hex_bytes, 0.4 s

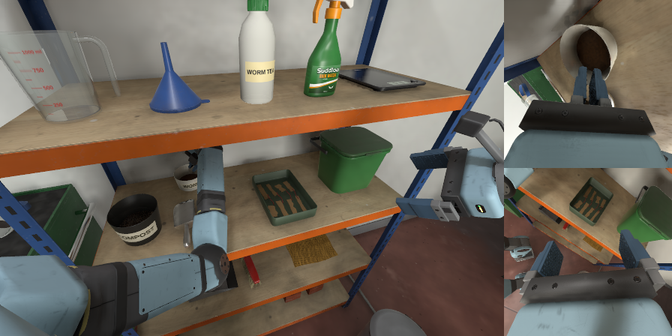R 296 245 295, -51 57 65, 53 -39 76, 94. L -224 474 676, -48 85 23, 77 53 -36, 9. Camera 579, 0 58 81, 100 0 0

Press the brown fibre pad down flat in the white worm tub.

8018008018008008000008069C84FB9237F880D104
